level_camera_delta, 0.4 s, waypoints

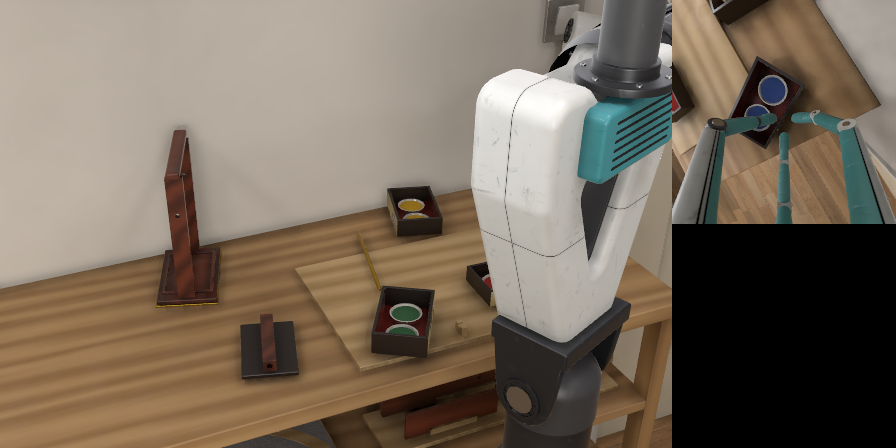R 390 823 1578, -24 94 -26, 62 35 70, 26, tips 0 -19 200, 17 10 200, -16 10 200. Base. Camera 878, -1 50 87, 100 1 0

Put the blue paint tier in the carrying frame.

R493527491500500500501t500499500i500500500m500500500 B500500500
